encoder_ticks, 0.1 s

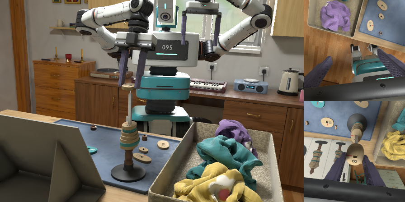R joints 113 24 -96 72 -88 94 72, 601 -176 329, 28 -13 -95, 43 90 0, 46. L joints 127 31 -70 105 -45 115 -90, 281 120 455, 0 0 -100, 0 -100 0, 128. Torso joints 401. Base. Camera 1514 -179 514, -96 8 -25, 7 100 4
3336,2320,952,2862,1045,3121,2863,46,3489,2406,1255,3243,1534,3353,1023,128,401,0,0,2048

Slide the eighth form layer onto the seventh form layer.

3331,2321,951,2868,1043,3116,2868,38,3489,2405,1255,3243,1534,3353,1023,128,401,0,0,2048
